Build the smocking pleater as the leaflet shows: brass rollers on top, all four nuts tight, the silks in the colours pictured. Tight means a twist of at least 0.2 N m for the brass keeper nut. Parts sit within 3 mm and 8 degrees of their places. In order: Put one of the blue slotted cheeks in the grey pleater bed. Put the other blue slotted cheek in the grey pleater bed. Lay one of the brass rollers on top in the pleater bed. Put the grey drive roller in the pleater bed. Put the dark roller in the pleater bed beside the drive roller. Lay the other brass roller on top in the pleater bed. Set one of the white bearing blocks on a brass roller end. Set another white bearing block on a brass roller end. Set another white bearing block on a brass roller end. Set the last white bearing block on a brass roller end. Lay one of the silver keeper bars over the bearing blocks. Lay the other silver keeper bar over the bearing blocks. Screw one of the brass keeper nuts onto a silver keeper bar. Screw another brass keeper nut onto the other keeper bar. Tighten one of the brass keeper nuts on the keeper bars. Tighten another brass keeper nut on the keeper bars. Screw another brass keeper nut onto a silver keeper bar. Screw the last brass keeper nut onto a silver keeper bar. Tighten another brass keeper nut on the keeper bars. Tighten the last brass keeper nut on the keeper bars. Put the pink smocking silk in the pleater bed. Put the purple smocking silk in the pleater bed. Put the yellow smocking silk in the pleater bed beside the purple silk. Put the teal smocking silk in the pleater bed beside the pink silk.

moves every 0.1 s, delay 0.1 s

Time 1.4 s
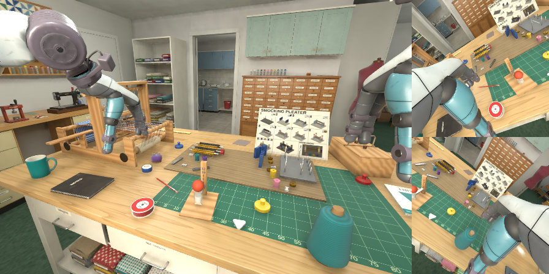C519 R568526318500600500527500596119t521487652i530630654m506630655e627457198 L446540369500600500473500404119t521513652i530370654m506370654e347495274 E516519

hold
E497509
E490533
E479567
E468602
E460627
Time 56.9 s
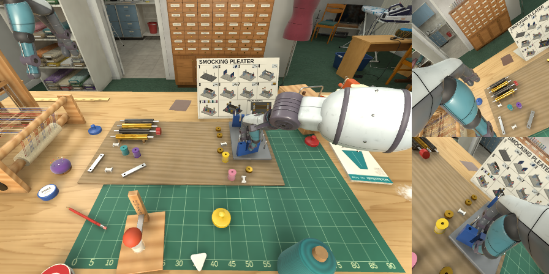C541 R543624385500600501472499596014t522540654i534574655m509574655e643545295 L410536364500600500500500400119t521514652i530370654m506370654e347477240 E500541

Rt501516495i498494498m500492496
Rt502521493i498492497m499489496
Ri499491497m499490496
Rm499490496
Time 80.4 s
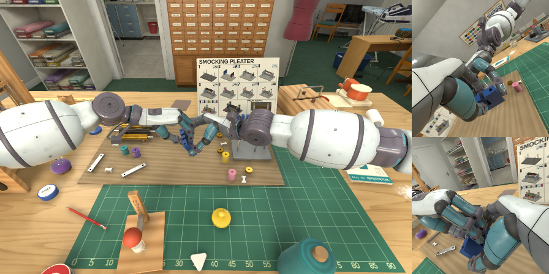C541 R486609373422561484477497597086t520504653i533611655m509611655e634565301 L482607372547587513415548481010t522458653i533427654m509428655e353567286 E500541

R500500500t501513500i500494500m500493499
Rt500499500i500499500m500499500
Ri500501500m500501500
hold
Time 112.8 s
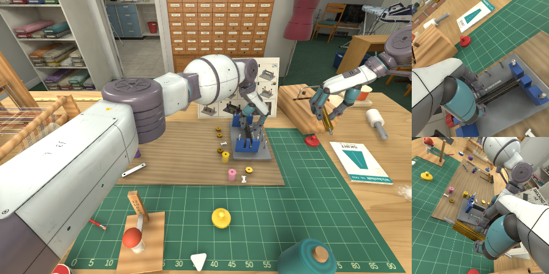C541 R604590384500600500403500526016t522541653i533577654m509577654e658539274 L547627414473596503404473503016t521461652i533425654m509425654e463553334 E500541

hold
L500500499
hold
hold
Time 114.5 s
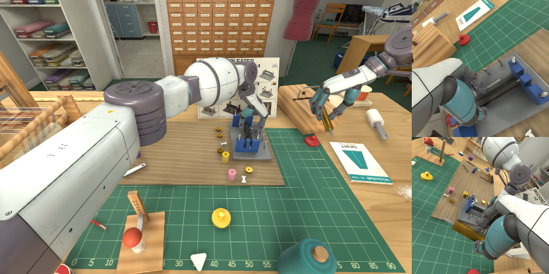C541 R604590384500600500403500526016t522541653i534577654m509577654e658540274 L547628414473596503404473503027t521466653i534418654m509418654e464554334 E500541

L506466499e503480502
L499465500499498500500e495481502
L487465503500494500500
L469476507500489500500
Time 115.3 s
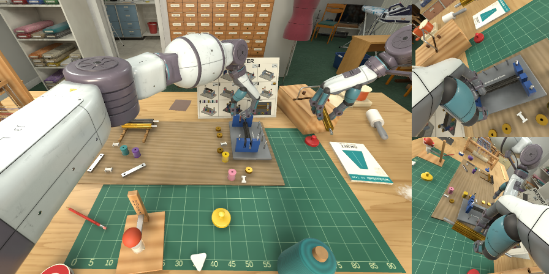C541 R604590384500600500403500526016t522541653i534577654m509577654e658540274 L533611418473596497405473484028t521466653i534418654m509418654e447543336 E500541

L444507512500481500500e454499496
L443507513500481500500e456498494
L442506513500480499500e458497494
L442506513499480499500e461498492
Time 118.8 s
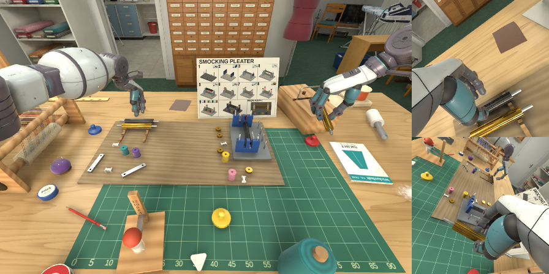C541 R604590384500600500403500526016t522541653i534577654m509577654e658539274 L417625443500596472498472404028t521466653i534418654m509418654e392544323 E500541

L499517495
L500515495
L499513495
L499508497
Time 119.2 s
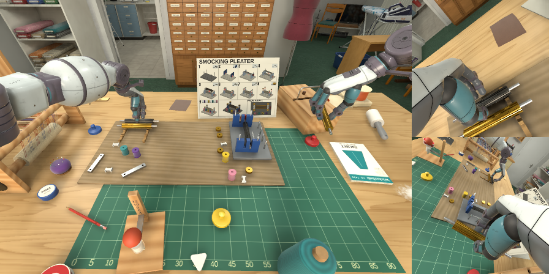C541 R604590384500600500403500526016t522541653i533577654m509577654e658539274 L416633441499596472499472404028t521466653i534418654m509418654e390547322 E500541

hold
hold
Lt500499500m500501500
Lt500496500i500504500m500505500
Lt500492500i500507500
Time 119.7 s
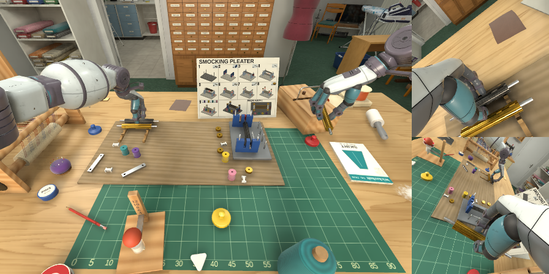C541 R604590384500600500403500526016t522541653i533577654m509577654e658539274 L416635440499596472499472404027t521466653i534418654m509418654e390548322 E500541

Lt500491500i500509500m500505500
Lt500502500i500504500m500505500
Lt501496499i500501499m500502499
Lt502485496i499506498m500506497
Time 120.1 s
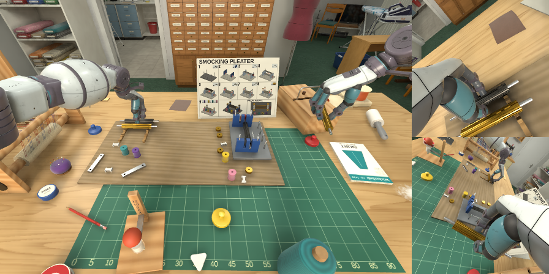C541 R604590384500600500403500526016t522541653i533577654m509577654e658540274 L416635440499596473499473404019t521463654i534424655m509423655e390548322 E500541

Lt503473491i498510496m499510495
Lt503470490i498512496m499512495
L500500500i498514495m499513494
Lt503472490
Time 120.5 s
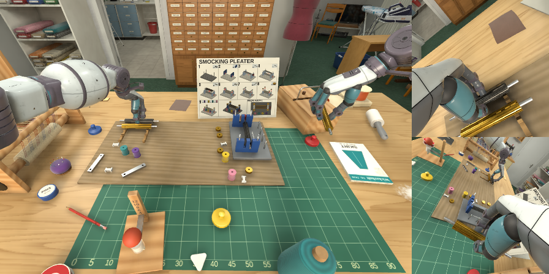C541 R604590384500600500403500526016t522541653i533577654m509577654e658540274 L416635440499596472499472404016t521461653i534424654m509424654e390548322 E500541

hold
hold
L500490500
L501479500e497486499
L507466499501503499500e493480497
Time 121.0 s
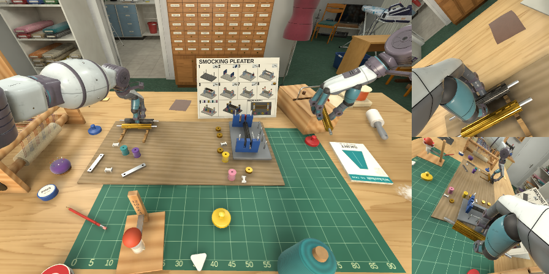C541 R604590384500600500403500526016t522541653i533577654m509577654e658539274 L416633440499596472499472404016t521460653i534424654m509424654e390548321 E500541

L516460495501506499500e492479496
L532468490501512498500e493485495
L546478488502516498500e497491498
L554488487502519497500e500497499
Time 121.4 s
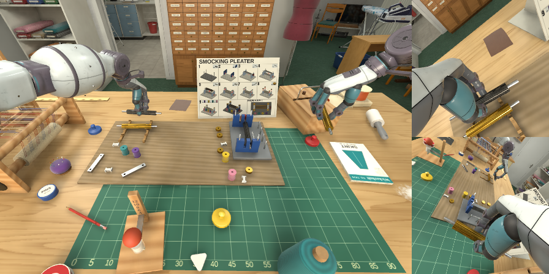C541 R604590384500600500403500526016t522541653i533577654m509577654e658540274 L425620438498597475487474404016t521460653i534424654m509424654e387540320 E500541

L555489487502520497500e502497500
L555487487502520497500e505499503
L556486486502520496500e507500503
L555488485502520496500e509502505
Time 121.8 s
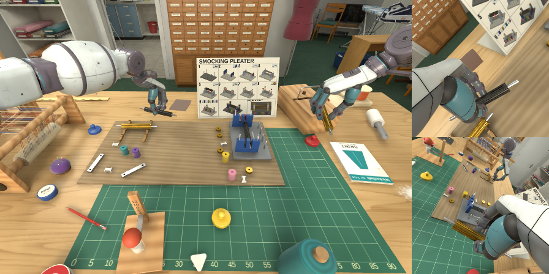C541 R604590384500600500403500526016t522541653i533577654m509577654e658539273 L447616432494598479461478411016t521460653i534424654m509424654e387539320 E500541

L554488485503520496500e511501506
L554489485502519497500e514503507
L555488486502519497500e516503508
L554489485502520497500e518504509
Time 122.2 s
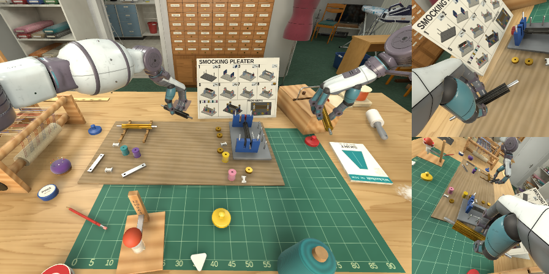C541 R604590384500600500403500526016t522541653i533577654m509577654e658540274 L469612427493599485437484424016t521460653i534424654m509424654e392540323 E500541

L554490485502520496500e519505509
L553486486502520496500e521503508
L554488484502519497500e524505510
L554488485503519497500e527505511
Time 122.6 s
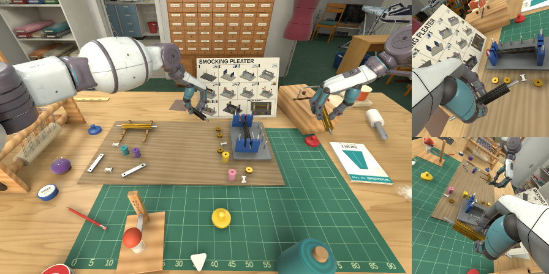C541 R604590384500600500403500526016t522541653i533577654m509577654e658539274 L491609421494599490418489445016t521460653i534424654m509424654e400541327 E500541

L555488485503520497500e530505511
L555488486502520497500e534505511
L555489486502520497500e536506511
L554490486502519497500e537505510
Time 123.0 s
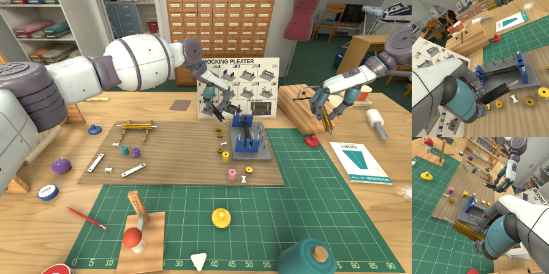C541 R604590384500600500403500526016t522541653i533577654m509577654e658539274 L513604416495600495405494469016t521460653i534424654m509424654e411543331 E500541

L553490486503519497500e539504509
L549497486502518497500e539508507
L543509488502516497500e537513505
L528525491501511498500e526519503
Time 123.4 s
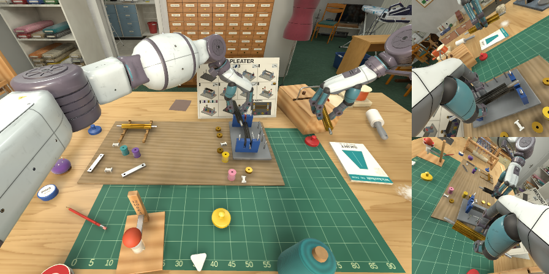C541 R604590384500600500403500526016t522541653i533577654m509577654e658539274 L532602411498600499400498492016t521460653i534424654m509424654e427546334 E500541

L515532496501506499500e515519500
L504531498e506517499
L500522499e503512499
L499509500e500506499
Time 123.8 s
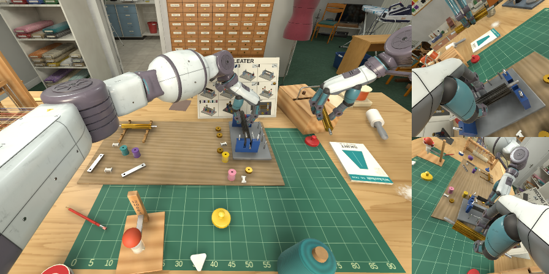C541 R604590384500600500403500526016t522541653i533577654m509577654e658540273 L540615409500600500400500503016t521460653i534424654m509424654e435553335 E500541

Le500502500
hold
hold
hold
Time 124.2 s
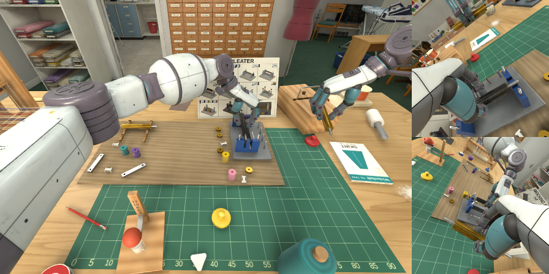C541 R604590384500600500403500526016t522541653i533577654m509577654e658539274 L540616409500600500400500503016t521460653i534424654m509424654e435555335 E500541

L499499499
hold
Le500488501
Le501476503
Le502468503
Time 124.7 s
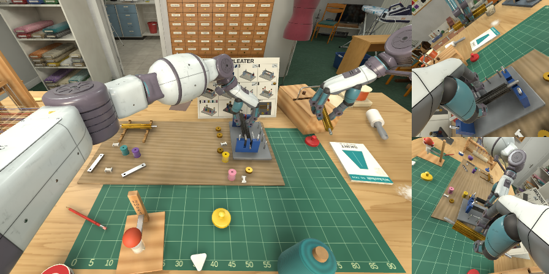C541 R604590384500600500403500526016t522541653i533577654m509577654e658539274 L540617409500600500400500503016t521460653i534424654m509424654e435554335 E500541

Rt502526490m499488494 Le504469503
Le504469501
Le507471501
Ri499487496 Le508472500
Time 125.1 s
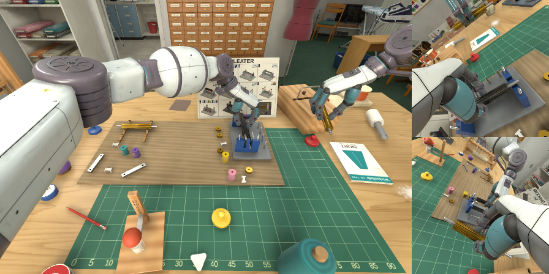C541 R604590384500600500403500526016t522541653i533577654m508577654e658539274 L540617409500600500400500502016t521460653i534424654m509424654e436541336 E500541

Le511472500
Le511473499
Le513474499
Le513476498
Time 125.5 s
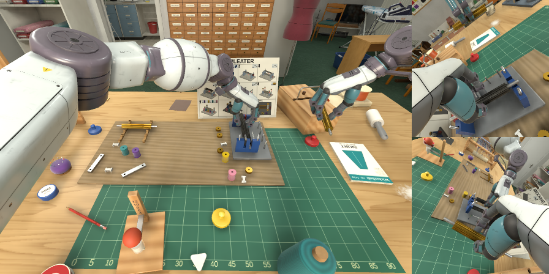C541 R604590384500600500403500526016t522541653i534577655m508577654e658540274 L540617409500600500400500502016t521460653i534424654m509424654e440531336 E500541

Le515477498
Le513481498
hold
hold
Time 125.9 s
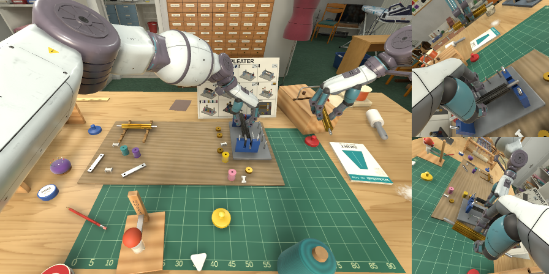C541 R604590384500600500403500526016t522541653i534577655m508577654e658539274 L540617409500600500400500503016t521460653i534424654m509424654e445522335 E500541

hold
hold
hold
L500501498
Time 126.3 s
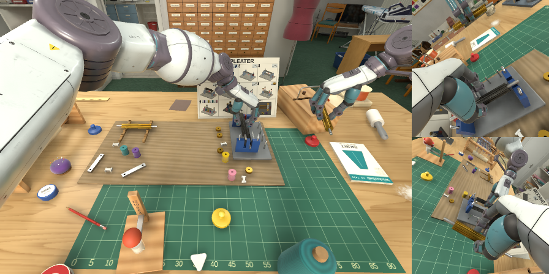C541 R604590384500600500403500526016t522541653i534577655m508577654e658539274 L540617409500600500400500502016t521460653i534424654m509424654e446521335 E500541

L501504498
L500506498e497509502
L500505499e496511502
L499505499e495511502
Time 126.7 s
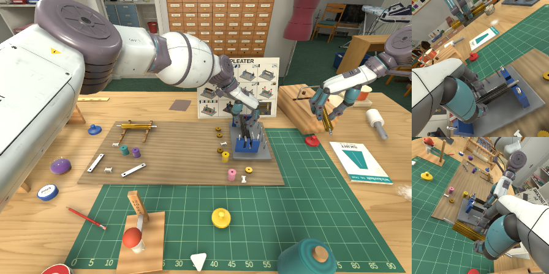C541 R604590384500600500403500526016t522541653i534577655m508577654e658539274 L540619409500600500400500503016t521460653i534424654m509424654e445523335 E500541

L500503500e497508501
hold
hold
hold
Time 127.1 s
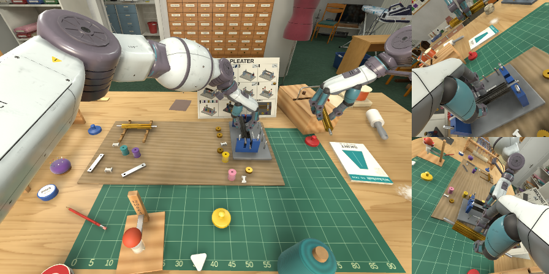C541 R604590384500600500403500526016t522541653i534577655m508577654e658540274 L540621409500600500400500503016t521460653i534424654m509424654e444527335 E500541

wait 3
L500498499
hold
hold
L499498499
hold
hold
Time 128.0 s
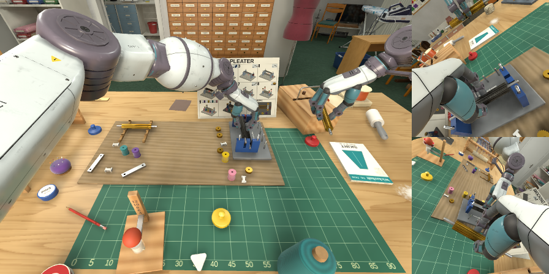C541 R604590384500600500403500526016t522541653i534577655m508577654e658539274 L540621408500600500400500502016t521460653i534424654m509424654e444526335 E500541

L500498499
L500499499500500498500
L499499499500500495500i497514495m499512495
L497501499500501491500e477523501
L496502500500501486500
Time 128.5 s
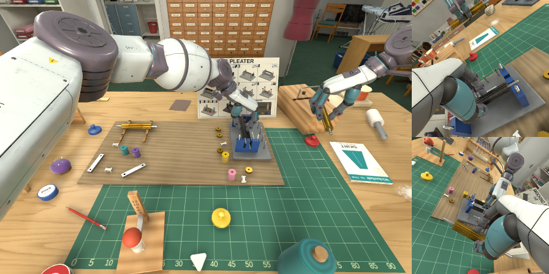C541 R604590384500600500403500526016t522541653i534577655m508577654e658540274 L540621408502600500400502502016t521460653i534424654m509424654e441528336 E500541

L495504500499500483500e463547498
L495504500499500481500e463554495
L496503500499500484500e472546494
L497501500500500491500
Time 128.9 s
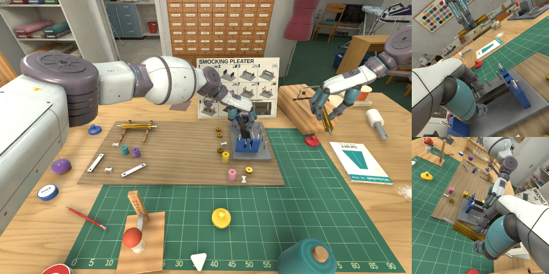C541 R604590384500600500403500526016t522541653i534577655m508577654e658540274 L540622408523597499403523503016t521460653i533424654m508424654e428544335 E500541

hold
hold
hold
hold
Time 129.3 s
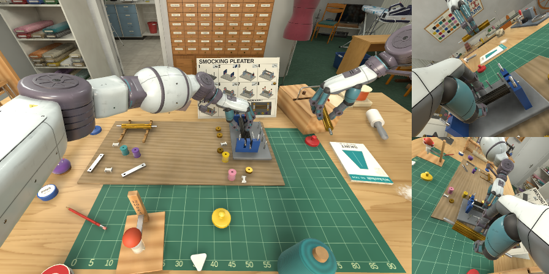C541 R604590384500600500403500526016t522541653i534577655m508577654e658539274 L539623408531595499405531503015t521460653i533424654m508424654e425550334 E500541

Ri498486495m500488495
L499500499500500496500
L498502499500500488500e487535493
L496504499499500482500e483554488
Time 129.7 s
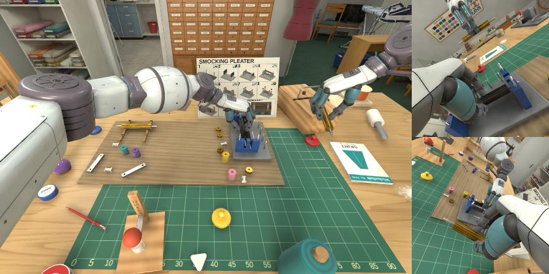C541 R604590384500600500403500526016t522541653i534577654m509577654e658539274 L539623408532595499405532503015t521460653i533425654m508424654e424551334 E500541

L495506500499500481500e487560485
L496505501500500483500e493553485
L497505500500500486500e498545486
L498504499500500490500e501533489
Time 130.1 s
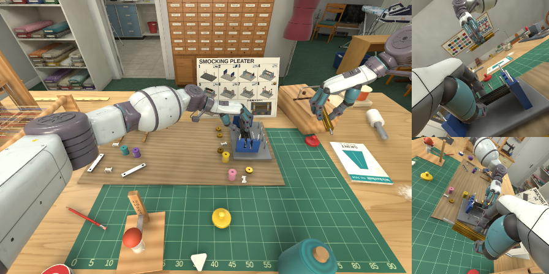C541 R604590384500600500403500526016t522541653i534577654m509577654e658539274 L539624408551586498414551503015t521460653i533425654m508425654e419572328 E500541

L499507498e504523492
L500506499500500498500
hold
L500501500
